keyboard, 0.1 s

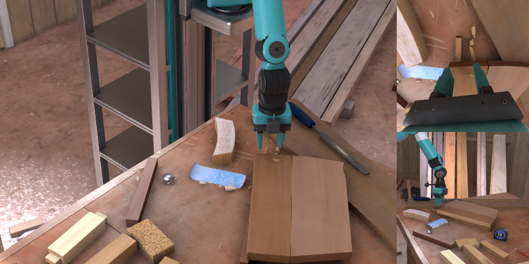R 187 1052 1381, 0 100 0, 100 0 4, 43. Camera 1137, 0 60 80, 100 0 0

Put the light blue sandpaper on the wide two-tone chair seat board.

> a21 f1 s7 e3
